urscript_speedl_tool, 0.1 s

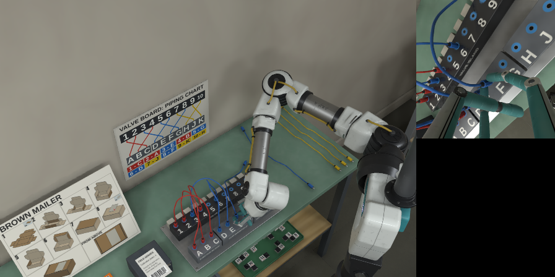R 79 1480 965, -37 87 33, 59 50 -64, 38, tips 0 54 154, 9 3 199, -13 5 201. Base. Camera 1565, -1 74 67, 100 2 0

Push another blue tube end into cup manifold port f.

speedl(in_tool([0.005, -0.004, 0.010, 0.25, -0.25, 0.13]), a=5)
rq_move(221)
set_thumb([0.000, 0.000, 0.000])
set_index([0.000, 0.000, 0.000])
set_middle([0.000, 0.000, 0.000])
set_base([0.000, 0.000, 0.00])
